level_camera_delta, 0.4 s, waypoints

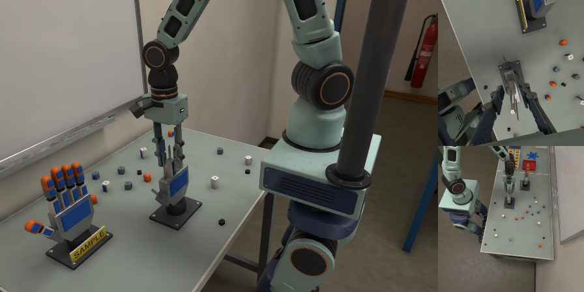R -125 459 753, 1 100 0, -88 1 48, 38. Base. Camera 644, 0 48 88, 100 -1 0

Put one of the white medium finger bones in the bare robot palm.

R500450500500500501500 B500499500
